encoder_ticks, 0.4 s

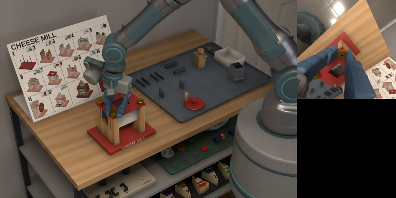R joints -51 34 103 -2 37 106, 398 437 153, 8 6 -99, 80 59 10, 25. Torso joints 269. Base. Camera -759 1073 1165, 67 -46 -59, -56 -83 1
1473,2434,3222,2023,2469,3252,25,269,0,0,2048

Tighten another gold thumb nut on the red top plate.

1464,2439,3211,1968,2495,3632,0,269,0,0,2048
